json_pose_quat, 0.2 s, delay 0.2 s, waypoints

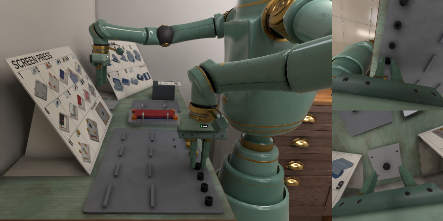R 639 -179 111, 0 0 -100, 7 100 0, 61. L 306 336 24, 0 0 -100, 100 0 0, 15. Base. Camera 429 876 334, -6 -95 -31, -100 5 5
{"right": {"position": [0.639, -0.179, 0.111], "rotation": [0.001, 0.034, 0.999, 0.000], "gripper": 0.061}, "left": {"position": [0.306, 0.336, 0.024], "rotation": [0.000, -0.707, -0.707, 0.000], "gripper": 0.015}, "base": [0.000, 0.000, 0.000]}

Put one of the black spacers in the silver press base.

{"left": {"position": [0.310, 0.317, 0.063], "rotation": [-0.001, -0.712, -0.703, 0.000], "gripper": 0.012}}
